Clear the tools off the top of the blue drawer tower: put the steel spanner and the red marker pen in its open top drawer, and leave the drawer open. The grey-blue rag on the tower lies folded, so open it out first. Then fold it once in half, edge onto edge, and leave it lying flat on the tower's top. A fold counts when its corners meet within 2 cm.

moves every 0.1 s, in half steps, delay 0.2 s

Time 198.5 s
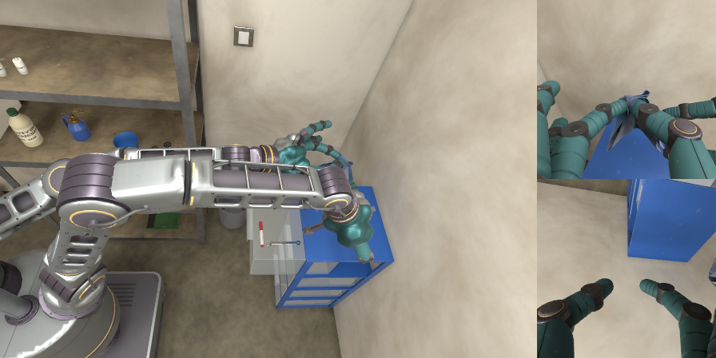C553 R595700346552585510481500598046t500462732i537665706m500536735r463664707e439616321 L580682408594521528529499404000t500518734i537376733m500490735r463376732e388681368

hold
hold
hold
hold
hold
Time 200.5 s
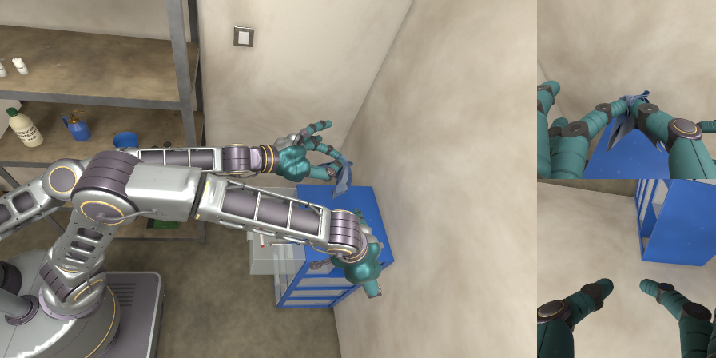C553 R600709326552584510481500598046t500462732i537664706m500536735r463664707e443619325 L579682408594521528529499404000t500518734i537376733m500490735r463376732e388681368

hold
R496496498
hold
hold
hold
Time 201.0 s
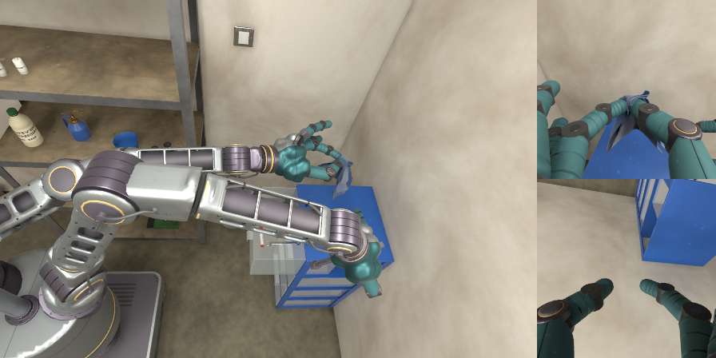C553 R600709326552585510481500598046t500462732i537664706m500536735r463664707e444619325 L580682408594521528529499404000t500518734i537376733m500490735r463376732e388681368

hold
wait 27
R488508493521516502500 L487502495508506506500t500486495m500514495
R479518487542530503500 L478506495517510512500m500514494
R474522480551536502500 L473508497520510515500t500485494m500515493
R471520481552536505500 L475506494517510516500t500484493m500518492
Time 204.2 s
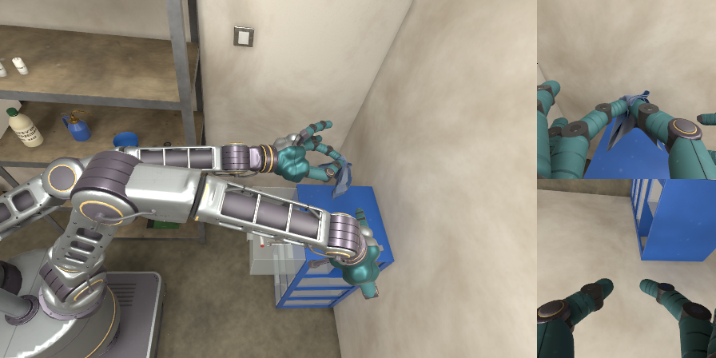C553 R599711326553584514489490599046t500462732i537664706m500536735r463664707e443618324 L579683408594523527527504404000t500518734i537376733m500490736r463376732e388681369

R473522482552538505500 L476510494517510516500t500483493m500521491
R474524485550536504500 L477512497517510516500t500481492m500523490
R473524486550536504500 L478512495515510515500t500480491m500525488
R472522488550536504500t500503500m500497500 L476510494515510515500t500478490m500527487
R473522491550536506500t500502499i500499501m500497499 L476510496517510516500
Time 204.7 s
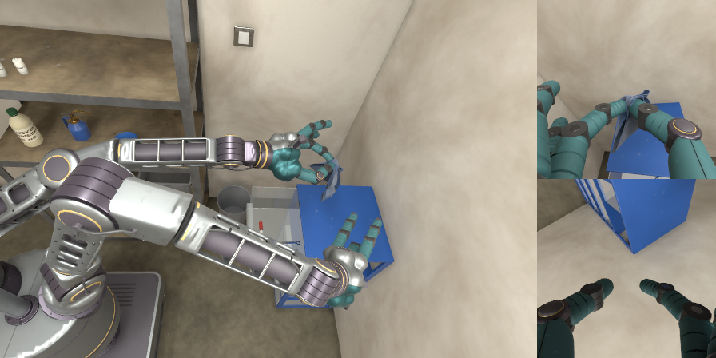C553 R593717323559574534523445581046t500462732i537664706m500536735r463664707e439616318 L573686408592531524516524404000t500517734i537376733m500490735r463376732e384679374

R473522497549534508500t500507498i500494505m500490497r500495504 L477508497517510516500
R470526505549526517500t500503500i500499500m500497500r500500499 L478508495517510516500
R467530510549520527500t500505499i500498502m500494499r500498502 L478508495517510516500
R467532516551516533500t500499501i500504497m500502502r500503497 L479510498516510518500
R465532526551514533500t500503499i500500501m500495499r500499501e574540562 L479510498516510518500
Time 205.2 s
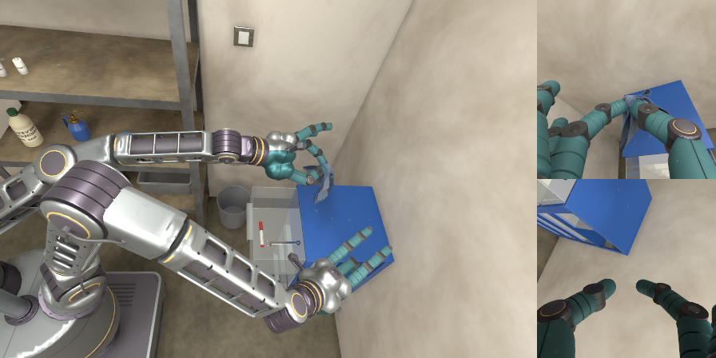C553 R586725324564560547552420531034t500467731i537662708m500530734r463662708e439616317 L568691407589541521502543410000t500517734i537376733m500490735r463376732e381678377

R466532529551512533500t500499501i500501499m500502501r500502499e575544558 L477510497517508516500
R466530533551512533500e574546551 L478508495517508516500
R464532528551514533500e573548542 L477508497517508516500
R463530530553514533500 L478508495517510516500
R463532532553514533500 L478510495517510516500
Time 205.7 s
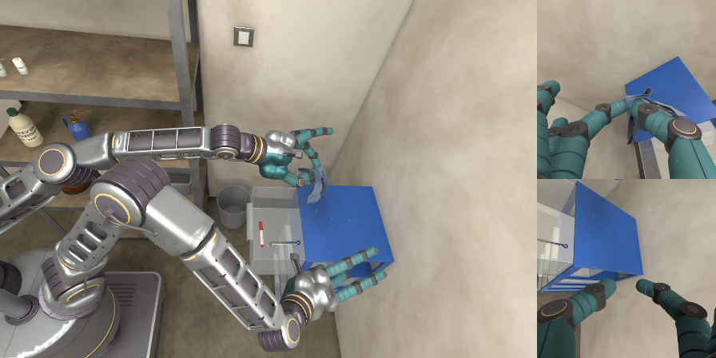C553 R578733332557552564573433489035t500467732i537664707m500530734r463664707e450622326 L563694407585549521488555417000t500517734i537376733m500490735r463376732e381677376

R463532532552514531500 L477508497517508516500
R463534532552514531500 L478508495516508518500
R462532534554512532500 L478508495516508518500
R464532534554512532500 L479510493517508516500
R464530533550512530500 L480510496515508515500
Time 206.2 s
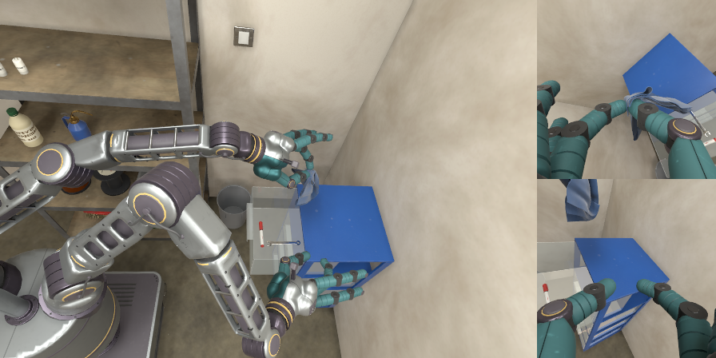C553 R569741341556534576583471452036t500466732i537664707m500530734r463664707e463632331 L558698407579557522472565429000t500517734i537376733m500490735r463376732e381675375

R474518521532508518500 L486504498509506510500
hold
R496496500502496501500
L496496494500498500500t500480492i500501500m500524489r500501500
Lt500485494i500502500m500517493r500502500
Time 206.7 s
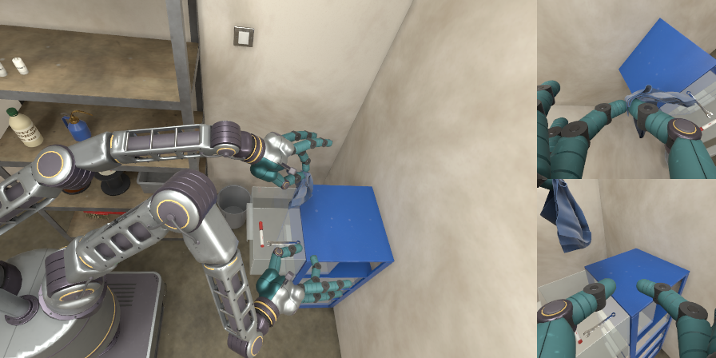C553 R564746347558520579580501440036t500466732i537664707m500530734r463664707e472639333 L556701407575562523463568437000t500517734i537376733m500490735r463376732e382675373

Lt500486495i500501500m500516494r500501500
Lt500487495m500515494
Li500499500r500499500
hold
R499494497
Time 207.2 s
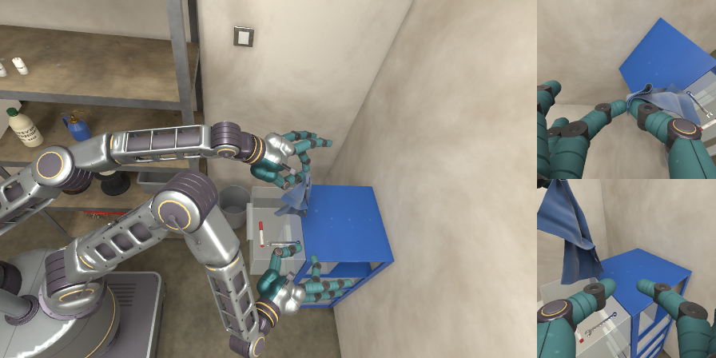C553 R564746347557521579581501441036t500466732i537664707m500530734r463664707e472640333 L556701407575562524464568437000t500517734i537377733m500489736r463377732e383675373

hold
hold
hold
hold
hold
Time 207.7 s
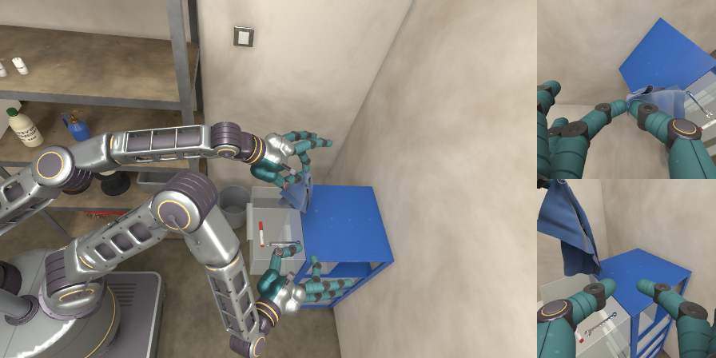C553 R564746347557521579581501441036t500466732i537664707m500530734r463664707e472640333 L556701407575562524464568437000t500517734i537376733m500489736r463376733e383675372

hold
hold
hold
hold
hold
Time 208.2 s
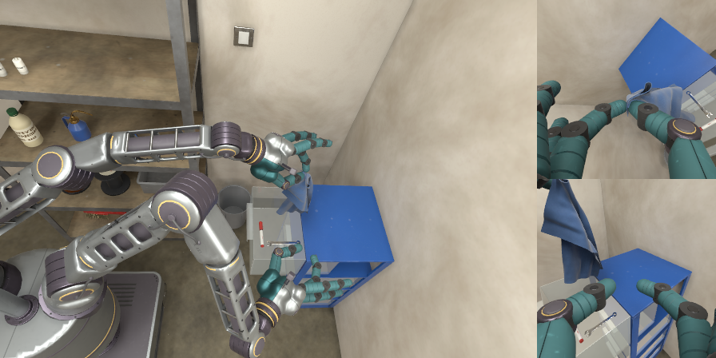C553 R564746347557521579581501441036t500466732i537664707m500530734r463664707e472640333 L556701407575562524464568437000t500517734i537376733m500489736r463376733e383675372

hold
hold
hold
hold
hold
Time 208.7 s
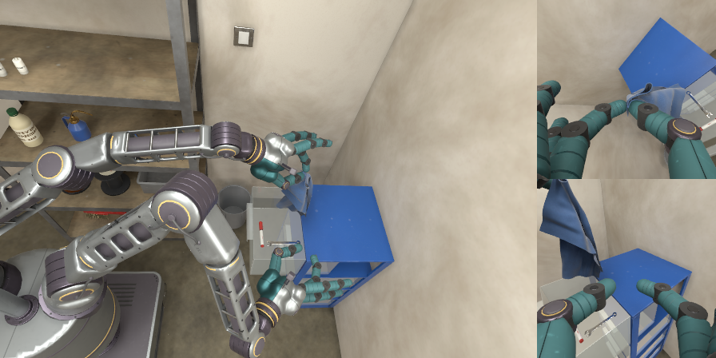C553 R564746347557521579581501441036t500466732i537664707m500530734r463664707e472640333 L556701407575562524464568437000t500517734i537376733m500489736r463376733e383675372

hold
hold
hold
hold
hold
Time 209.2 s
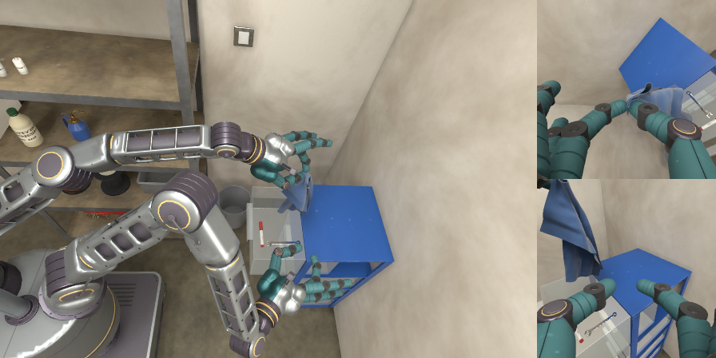C553 R564746347557521579581501441036t500466732i537664707m500530734r463664707e472640333 L556701407575562524464568437000t500517734i537376733m500489736r463376733e383675372

hold
hold
hold
hold
hold
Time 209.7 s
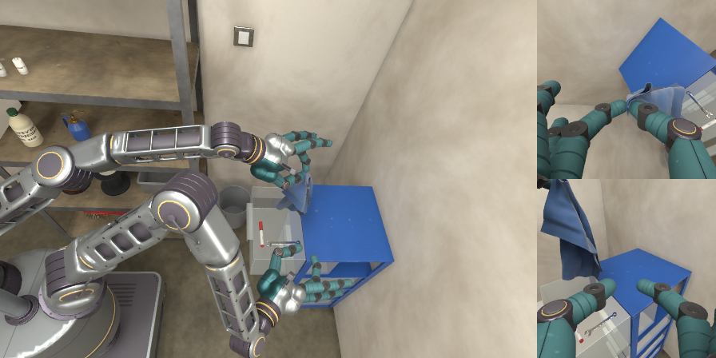C553 R564746347557521579581501441036t500466732i537664707m500530734r463664707e472640333 L556701407575562524464568437000t500517734i537376733m500489736r463376733e383675372

hold
hold
hold
hold
hold
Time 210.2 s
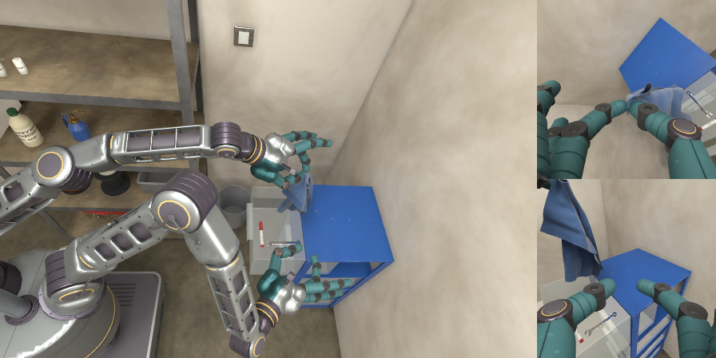C553 R564746347557521579581501441036t500466732i537664707m500530734r463664707e472640333 L556701407575562524464568437000t500517734i537376733m500489736r463376733e383675372

hold
hold
hold
hold
hold
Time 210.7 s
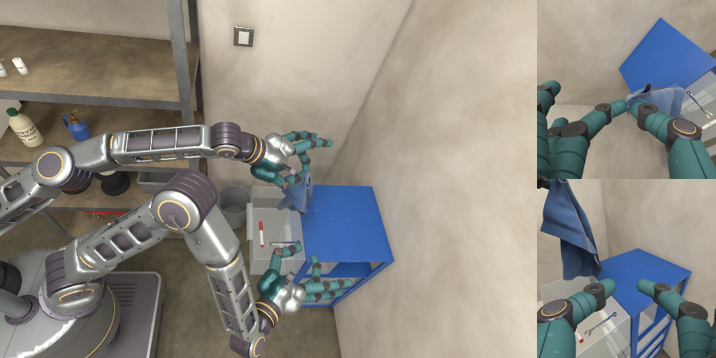C553 R564746347557521579581501441036t500466732i537664707m500530734r463664707e472640333 L556701407575562524464568437000t500517734i537376733m500489736r463376733e383675372

hold
hold
hold
hold
hold
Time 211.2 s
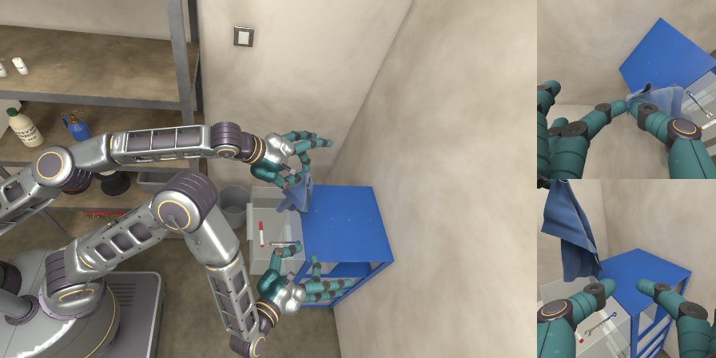C553 R564746347557521579581501441036t500466732i537664707m500530734r463664707e472640333 L556701407575562524464568437000t500517734i537376733m500489736r463376733e383675372

hold
hold
hold
hold
hold
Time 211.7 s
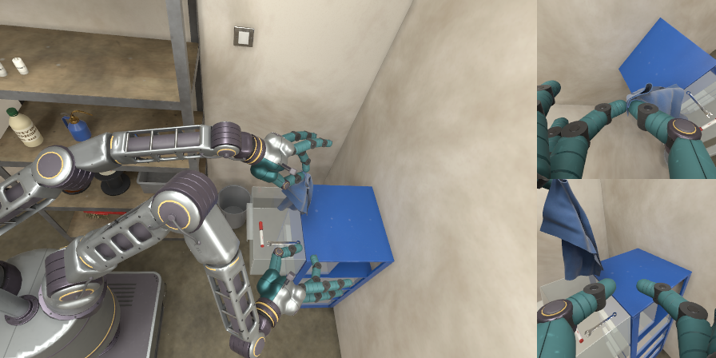C553 R564746347557521579581501441036t500466732i537664707m500530734r463664707e472640333 L556701407575562524464568437000t500517734i537376733m500489736r463376733e383675372

hold
hold
hold
hold
hold
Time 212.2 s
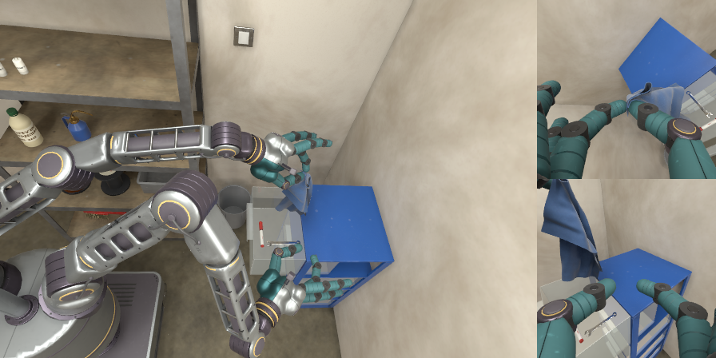C553 R564746347557521579581501441036t500466732i537664707m500530734r463664707e472640333 L556701407575562524464568437000t500517734i537376733m500489736r463376733e383675372

hold
hold
hold
hold
hold
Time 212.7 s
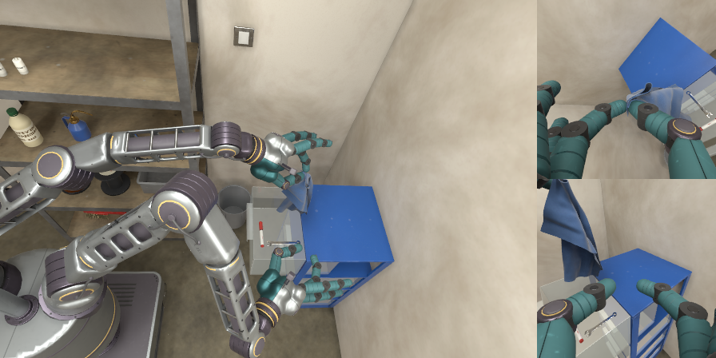C553 R564746347557521579581501441036t500466732i537664707m500530734r463664707e472640333 L556701407575562524464568437000t500517734i537376733m500489736r463376733e383675372

hold
hold
hold
hold
L499494497486488492500
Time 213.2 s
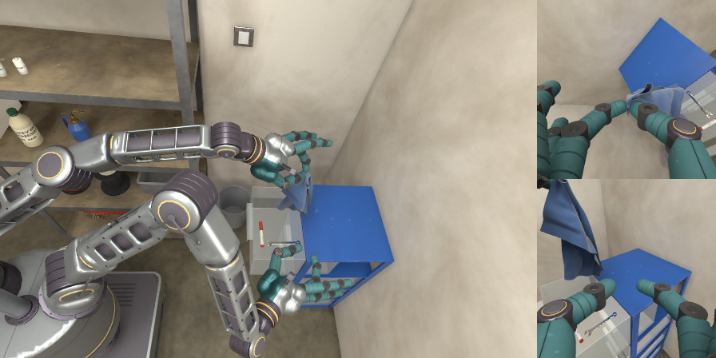C553 R564746347557521579581501441036t500466732i537664707m500530734r463664707e472640333 L556701407575562524464568437000t500517734i537376733m500489736r463376733e383675372

L503490499472476484500
L504490500467472480500t500486494i500499499m500516493r500499500
L504490500467474480500t500484493m500518492
L505490498467474480500t500483493m500521491
L504490500467474480500t500481492m500523490
